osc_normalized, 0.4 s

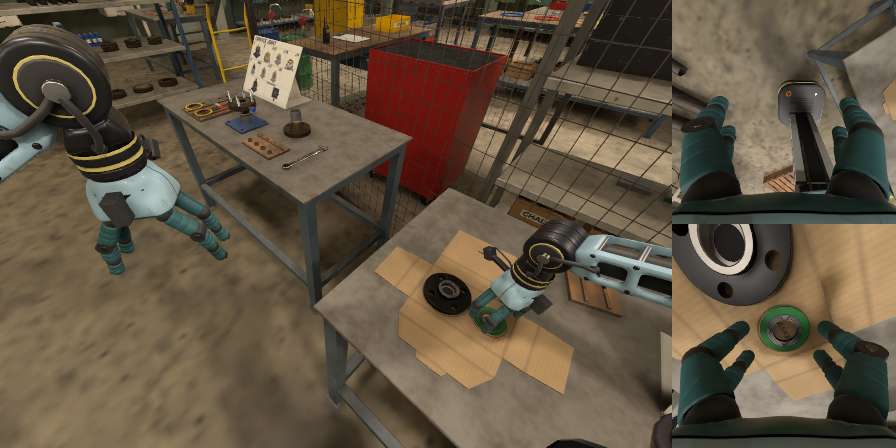R 346 -405 41, 1 0 -100, 21 -98 0, 70, tips 19 -43 131, 19 43 131, -19 43 131, -19 -43 131. L 419 165 292, 0 0 -100, 0 -100 0, 112, tips 19 66 131, 19 -66 131, -19 -66 131, -19 66 131. Base. Camera 134 -16 584, 70 -13 -70, -18 -98 0

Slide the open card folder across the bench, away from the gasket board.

[0.257, 0.514, 0.119, 0.097, -0.155, -0.040, -0.26, 0.000, 0.000, 0.000, 0.000, 0.000, 0.000, 0.000, 0.000, 0.000, 0.000, 0.000, 0.000, -0.001, 0.001, 0.000, 0.000, 0.000, 0.000, -1.00, 0.000, 0.000, 0.000, 0.000, 0.000, 0.000, 0.000, 0.000, 0.000, 0.000, 0.000, 0.000, 0.000, 0.000, 0.000]
